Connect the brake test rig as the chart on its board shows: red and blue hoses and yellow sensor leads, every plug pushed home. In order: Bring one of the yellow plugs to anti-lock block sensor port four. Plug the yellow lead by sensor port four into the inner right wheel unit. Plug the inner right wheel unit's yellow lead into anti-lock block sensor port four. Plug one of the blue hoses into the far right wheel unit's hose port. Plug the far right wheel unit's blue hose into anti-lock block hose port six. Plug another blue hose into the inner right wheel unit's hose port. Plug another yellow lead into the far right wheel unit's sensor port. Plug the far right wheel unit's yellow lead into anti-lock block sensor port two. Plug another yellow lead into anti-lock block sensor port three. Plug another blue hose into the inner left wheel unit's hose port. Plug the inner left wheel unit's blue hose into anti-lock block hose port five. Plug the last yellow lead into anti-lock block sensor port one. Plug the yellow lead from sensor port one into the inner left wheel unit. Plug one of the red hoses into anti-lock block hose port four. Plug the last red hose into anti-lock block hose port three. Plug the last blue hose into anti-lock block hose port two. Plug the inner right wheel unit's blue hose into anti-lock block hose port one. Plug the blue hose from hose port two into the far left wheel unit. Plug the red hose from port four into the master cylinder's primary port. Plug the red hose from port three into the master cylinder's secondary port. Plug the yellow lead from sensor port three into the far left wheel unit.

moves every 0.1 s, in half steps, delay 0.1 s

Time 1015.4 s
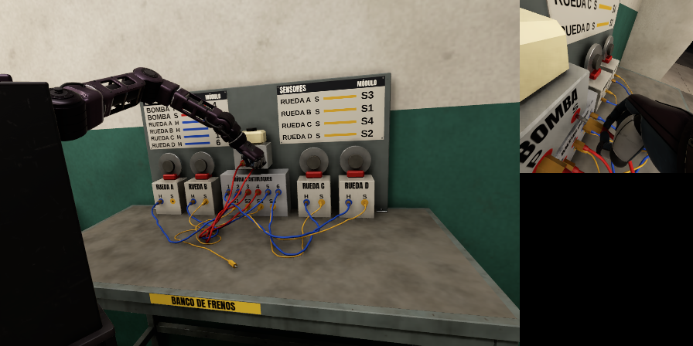C513 R494554505496590544595517474000t513530591i516546592m505538553r492536547l482535543e416477483

R498498500t503515491i503485490
hold
hold
R497498506
R499498510
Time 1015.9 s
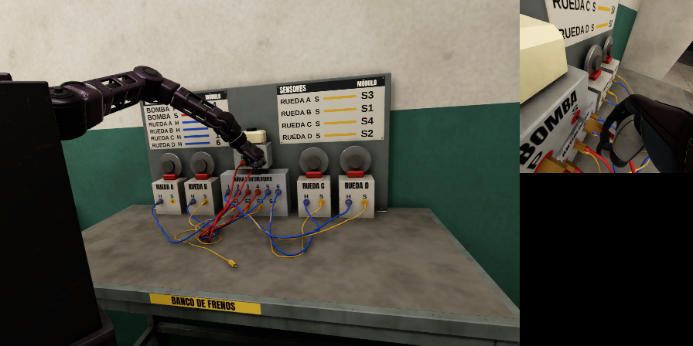C513 R494553506496589545595517475000t513530591i516546592m505538553r492536547l482535543e416476483

R499498510
hold
R497500506
hold
hold
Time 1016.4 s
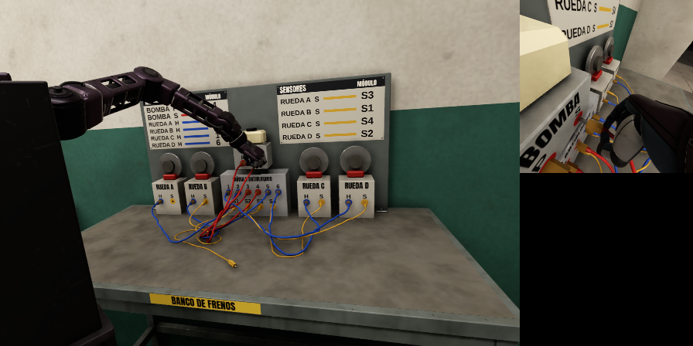C513 R494553507496589545595517475000t513530591i516546592m505538553r492536547l482535543e416477483

R497500508
R497500512
R497500512
hold
hold
hold
